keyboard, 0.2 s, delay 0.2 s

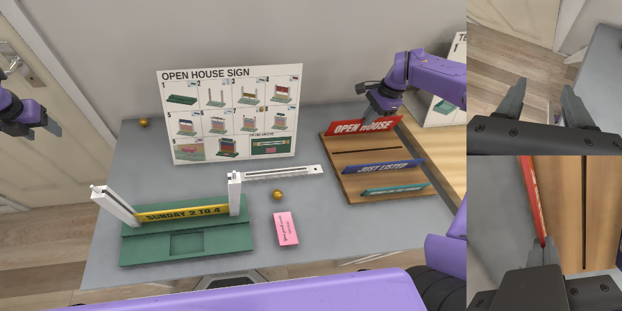R 464 540 511, 0 100 0, 12 0 -99, 5. L -515 441 373, -18 95 26, 96 11 27, 54. Base. Head -6 56. Camera 1384, 0 83 56, 100 0 0

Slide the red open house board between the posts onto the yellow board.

R> r16 x5
